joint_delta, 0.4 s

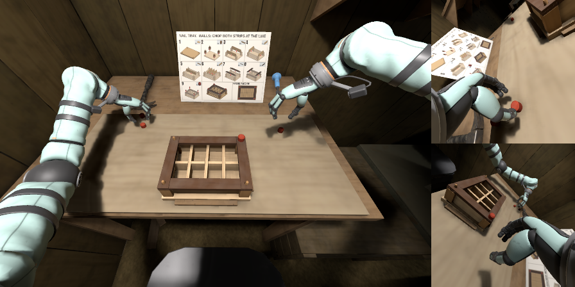R joints 89 75 -68 96 148 -79 -24, 505 -199 169, 0 0 -100, 13 99 0, 32, tips 12 17 104, 20 62 105, 6 61 105. L joints 57 39 1 63 105 -116 -14, 614 311 56, -1 -1 -100, -49 87 0, 37, tips 13 -16 104, 20 -64 106, 5 -66 105. Torso joints 223. Base. Head 1 42. Camera 155 0 461, 63 1 -77, 1 -100 0

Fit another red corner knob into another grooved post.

R495530510453535452483501t501499500i500501500m500500500 L500500501501495504496501t501502500i500500500m500502500 B500500500 E500500
